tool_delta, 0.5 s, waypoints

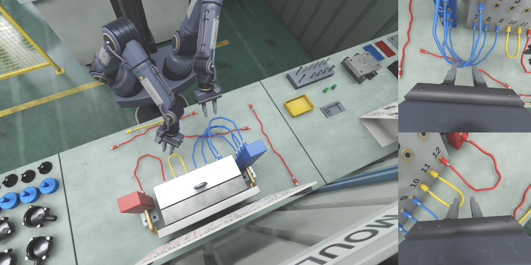R -136 897 281, -19 90 -39, -90 0 44, 26. L 61 830 445, 16 86 -48, -92 -5 -39, 36. Base. Camera 1019, 1 92 38, 100 -1 0

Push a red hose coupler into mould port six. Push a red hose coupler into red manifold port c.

R447548492473503552500 L485377515515502468500 B500500500
